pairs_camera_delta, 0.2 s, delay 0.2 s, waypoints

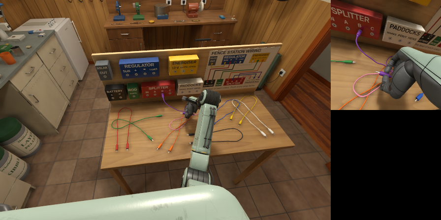R 123 25 874, -31 69 65, 18 -63 76, 0, tips 22 41 128, 25 67 131, 8 53 81, -13 50 72. Base. Head 83 48. Camera 742, 0 -67 -74

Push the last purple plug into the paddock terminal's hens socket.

position x=+28 y=-13 z=+6 rotation rx=-1.0 ry=+5.1 rz=+4.9 grip=-1 thumb thumb_x=+0 thumb_y=+3 thumb_z=-1 index index_x=+1 index_y=-3 index_z=-2 middle middle_x=+0 middle_y=+0 middle_z=-1 ring ring_x=+0 ring_y=+0 ring_z=+0 | base forward=+0 left=+0 turn_left=+0.0
